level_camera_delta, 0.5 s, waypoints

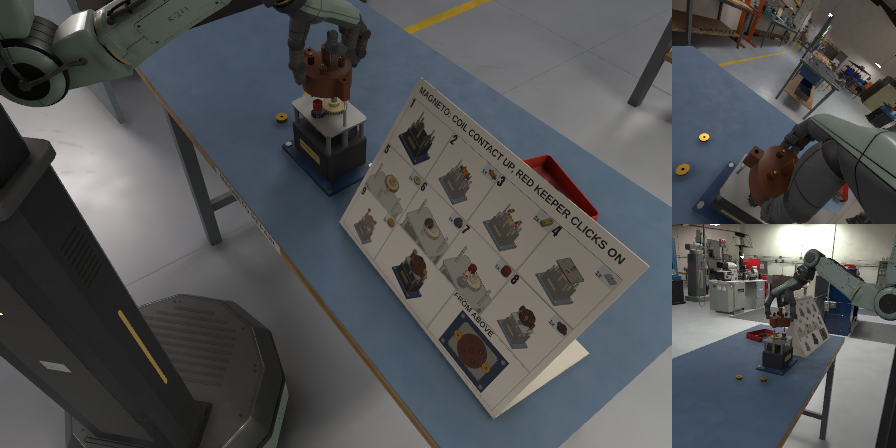R -27 513 784, -1 100 1, 82 0 57, 83, tips 20 6 149, 31 108 150, 8 108 150, -13 51 68. Base. Camera 738, -1 77 64, 100 2 0

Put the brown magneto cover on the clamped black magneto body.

R500510500500500500485t501526499i499487501m500487498r500499500 B500500500
